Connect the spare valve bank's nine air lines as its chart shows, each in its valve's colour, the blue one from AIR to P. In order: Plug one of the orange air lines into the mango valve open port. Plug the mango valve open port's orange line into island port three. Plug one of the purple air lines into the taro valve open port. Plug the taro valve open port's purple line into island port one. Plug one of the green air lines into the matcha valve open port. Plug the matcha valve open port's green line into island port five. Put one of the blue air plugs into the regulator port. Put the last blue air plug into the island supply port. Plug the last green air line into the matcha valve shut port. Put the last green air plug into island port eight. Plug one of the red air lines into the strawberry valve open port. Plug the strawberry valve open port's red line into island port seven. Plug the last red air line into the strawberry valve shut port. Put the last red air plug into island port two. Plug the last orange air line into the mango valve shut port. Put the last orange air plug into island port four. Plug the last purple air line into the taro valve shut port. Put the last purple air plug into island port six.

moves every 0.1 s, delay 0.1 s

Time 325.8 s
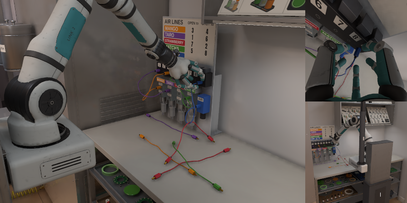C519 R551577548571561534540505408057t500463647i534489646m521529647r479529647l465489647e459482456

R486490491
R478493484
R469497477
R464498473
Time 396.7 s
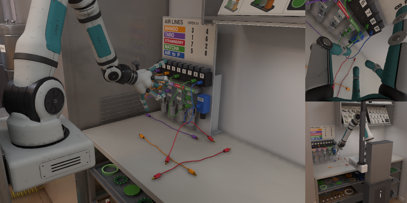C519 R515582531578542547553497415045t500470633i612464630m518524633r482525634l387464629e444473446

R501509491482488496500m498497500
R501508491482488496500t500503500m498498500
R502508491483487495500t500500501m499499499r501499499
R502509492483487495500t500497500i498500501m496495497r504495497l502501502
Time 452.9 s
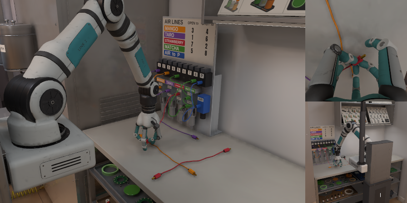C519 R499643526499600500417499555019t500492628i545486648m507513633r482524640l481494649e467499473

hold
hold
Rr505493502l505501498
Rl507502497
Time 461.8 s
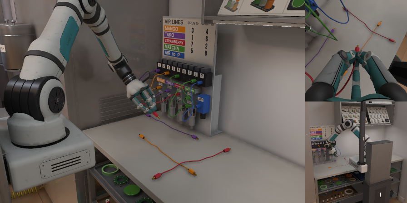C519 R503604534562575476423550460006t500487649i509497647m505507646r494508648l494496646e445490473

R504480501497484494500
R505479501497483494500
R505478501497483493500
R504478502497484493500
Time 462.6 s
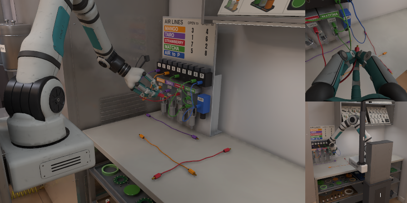C519 R507587537580560504461556427006t500487649i509497647m505507646r494508648l494496646e441480461

R507479503495484492500
R508482504495485492500
R509485505495485492500
R511489507494485492500
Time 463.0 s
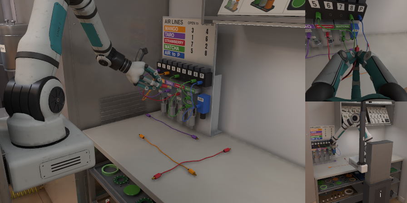C519 R511577540584550522490553416006t500487649i509497647m505507646r494508648l494496646e441476454

R512493508493485492500
R514497510492486493500
R515501511492486493500
R517505513492486492500
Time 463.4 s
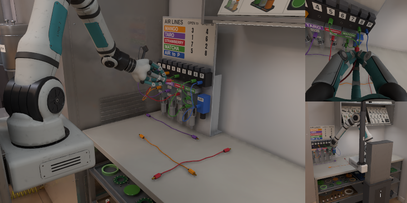C519 R516575544583545533512544411006t500487649i508497647m505507646r494508648l494496646e442476453

R520507514491487492500
R522507516491488493500
R523506517493490494500
R523504516497494495500
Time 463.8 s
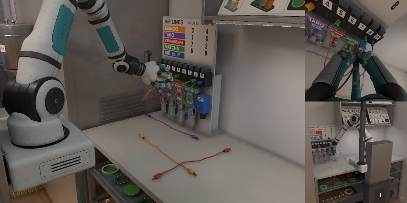C519 R524578552580541543534529410006t500487649i508497647m505507646r494508648l494496646e448480458

R520501514500498497500
R513499508
R505498502
R501498499501500500500
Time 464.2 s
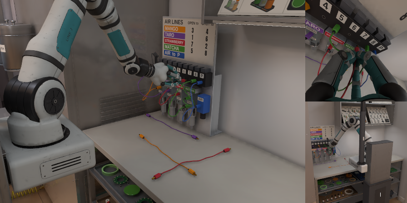C519 R533580559580538546539525411006t500487649i508496647m505508646r494508648l494496646e453484463

hold
hold
R502500500502500497500
R504501501505501494500
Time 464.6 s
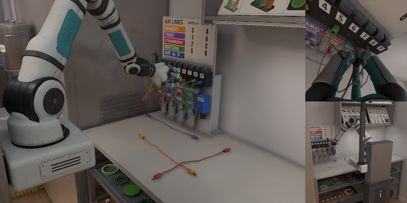C519 R533579559580538546539525412006t500487649i508496647m505508646r494508648l494496646e453484463

R504502502505500493500
R504501502505500493500
R504500501
R503499501
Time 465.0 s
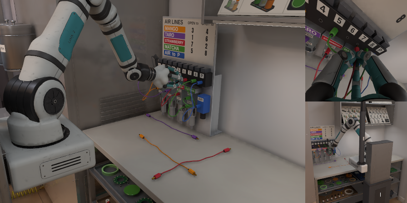C519 R535580560583527548541528413006t500487649i508496647m505508646r494508648l494496646e455488467

R503499501
R503499501
R504499501
R505499502
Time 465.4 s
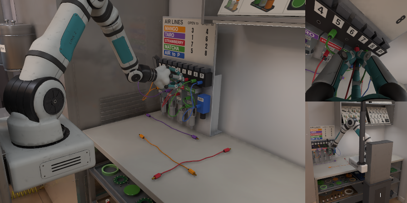C519 R537580561584526548541528413006t500487649i508496647m505508646r494508648l494496646e455489468

hold
R502498500i494503496
hold
Ri495502497
hold
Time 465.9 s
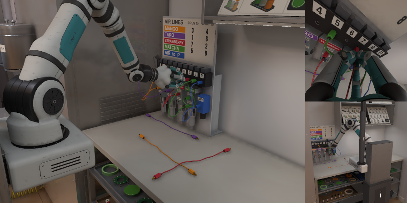C519 R538580562584526548541528413006t500487649i508497646m504508646r494508648l494496646e456490469

R504498502i496502497
R506498504
R508498504i495502497
R509498504500500501500i492503496
R510498506i489505494
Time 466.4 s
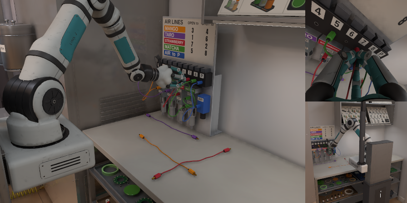C519 R539580563584526548541528413006t500487649i508497646m504508646r494508648l494496645e457490469

R510499506499500501500i490504495
R509499505i491504495l503504498
Ri489504493l505505496
Ri486505491m497490495r510485489l507507494
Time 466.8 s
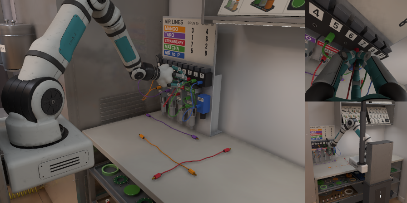C519 R540579564583528548541527413006t500487649i507498646m504508646r493509648l493497646e457491469

Ri485505490m495486493l510509493
R508500504i484505489m496485492l512510492
R505500502i484506489m496483490l511511492
R502500500
R499500497
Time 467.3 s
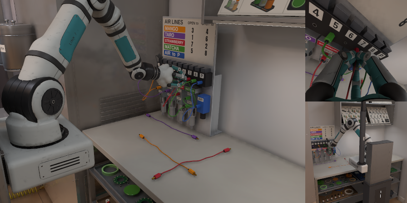C519 R540580564583528548541527413005t500487649i506498645m504507646r493508648l494497645e457490469

R496500496i498501499m498496498l504503498
R496499496m498497498l505504497
Rl503503498
Rl502503498
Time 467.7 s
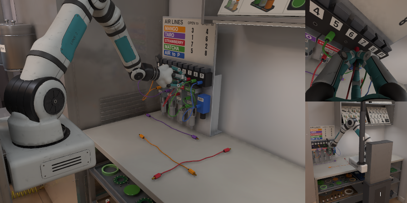C519 R539580563583528548541527413006t500486649i507497646m505508647r494508648l494496645e456490468

Rl502503498
Rt500496498i508498501m505506501r499501499l491499501
Rt500489499r496507501
Rt500489499i508498501m505507501r496507501l491499501
Rt500488498i508498500m505507500r495507500l492498500
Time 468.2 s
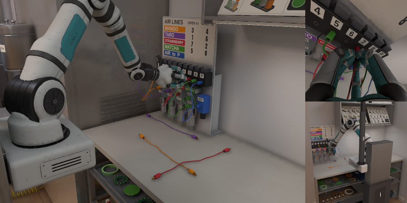C519 R539580563583528548541527413017t500479648i513495646m509512647r492511648l487495646e456489468

Rt500486499i508498500m505507500r495507500l492498500
Ri508498500m505507500r495507500l492498500
Ri508498499m505507499r495507499l492498500
Ri509497499m505507499r495507499l491497500
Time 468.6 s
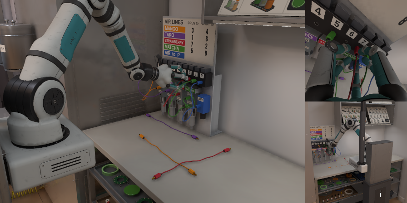C519 R539580563583528548541527413040t500464647i522493646m514520647r486519648l479493646e456489468

Ri510497500m506508500r495507499l490496501
Ri510497501m505507500r494508500l490496501
hold
hold
